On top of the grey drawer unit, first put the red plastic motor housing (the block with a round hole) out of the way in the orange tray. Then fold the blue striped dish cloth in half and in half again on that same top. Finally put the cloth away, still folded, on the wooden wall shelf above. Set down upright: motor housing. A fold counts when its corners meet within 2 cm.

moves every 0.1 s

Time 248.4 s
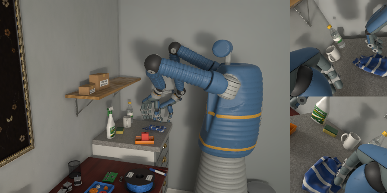C512 R547676776499600499401499517041t527542698i537609700m507610699r478610693e566509742 L516647711498600500556501417041t527459698i537392699m507392699r478391694e517529588

R500522498501509500500i501500500
R500523497501508500500i501500500m500499500
R500523498
R501522498i499500500
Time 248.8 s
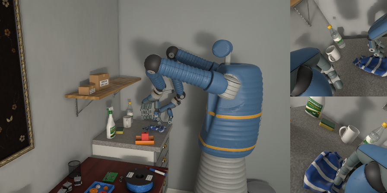C512 R547684776499600500403499525042t527541698i538609700m507609699r478610693e561517739 L516647710498600500556501417041t527459698i537392699m507392699r478391694e517529588

R501517500
R501512500
R501506499
hold
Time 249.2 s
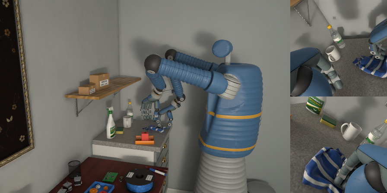C512 R547689776499600500403499525042t527541698i537609700m507609699r478610693e559523741 L516647711498600500556501417041t527459698i537392699m507392699r478391694e517529588

hold
hold
hold
R501500499
R501501499
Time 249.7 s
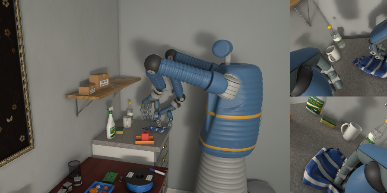C512 R547689776499600500403499525042t527541698i537609700m507609699r478610693e559523740 L516647710498600500556501417041t527459698i537392699m507392699r478391694e517529588

R501502499
R501501499
R501501499
R501501499
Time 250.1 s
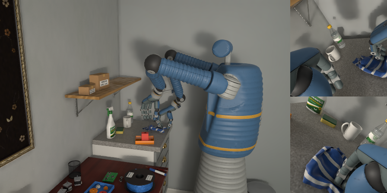C512 R547690776499600500403499525042t527541698i537608700m507609699r478610693e558524741 L516647710498600500556501417041t527459698i537392699m507392699r478391694e517529588

R501502499
hold
Ri501500500 L501499499
hold
Rt500501500
Rr500497500
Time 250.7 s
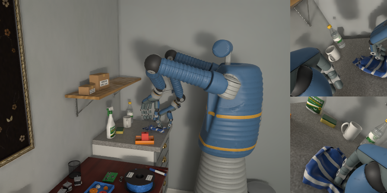C512 R547690776499600500403499525042t527540698i537608699m507609699r478610694e558525741 L516647710498600500556501417041t527459698i537392699m507392699r478391694e517529588

Rt500503500i500499500r500494500
Rt500508499i500496500m500498500
Rt501516497i499492498m500496499
R501501499t502524494i499487497m500493498r500498500
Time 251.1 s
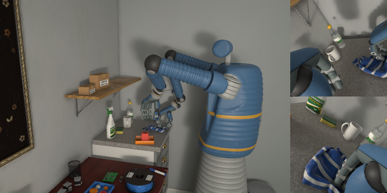C512 R547690776499600500403499525026t527552696i537602698m507606698r478604693e558525741 L516648710498600500556501417041t527459698i537392699m507392699r478391694e517529588

Rt502520494i500488497m500493498r500498500
Ri500492498m500494499r500497500
Rt500506499i500495499m500495500r500496500
R501499498i500497500
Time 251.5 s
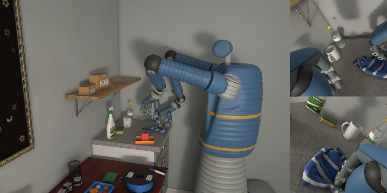C512 R547690776499600500403499525001t529568692i537592696m507598697r478600693e558525741 L516647711498600500556501417041t527459698i537392699m507392699r478391694e517529588

R501500498t500504500i500496500m500497500r500497500
R501501498t500505499i500494499m500496500r500496500
Rt500506499i500493499r500496500
Rt500507498i500493498m500496499r500496500
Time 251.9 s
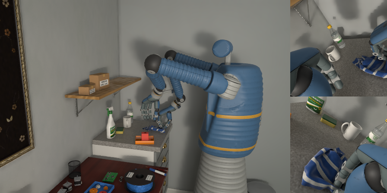C512 R547690776498600501403498525000t528568693i537591697m507593697r478595693e558525741 L516647710498600500556501417041t527459698i537392699m507392699r478391694e517529588

Rt500508498i500492498r500497500
Rt500509497m500497500r500497500
Ri500491498
Rt501510497m500498500r500498500
Ri499490498m500498500
Rt501512496i499490497m500498500r500498500
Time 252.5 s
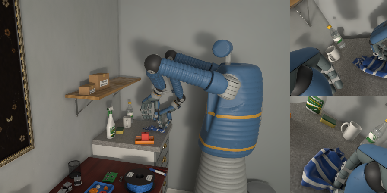C512 R547690776498600500403498525000t528567694i537590698m507589697r478591694e558525741 L516647710498600500556501417041t527459698i537392699m507392699r478391694e517529588

Ri499489497m500498500r500498500
Rt501514496m500498500r500498500
hold
Ri500488496m500498500r500498500
R501498499500500500500t502515495i500487496r500498500
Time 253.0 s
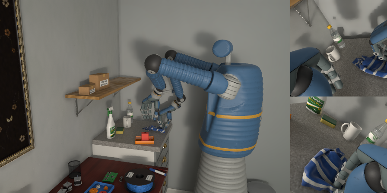C512 R547690776498600500403498525000t527567695i537590699m507587697r478588694e558525741 L516647710498600500556501417041t527459698i537392699m507392699r478391694e517529588

Rm500497499r500498500
R501497499500500499500i500486495
R501494499t502516494m500497499r500499500
R501489498r500499500
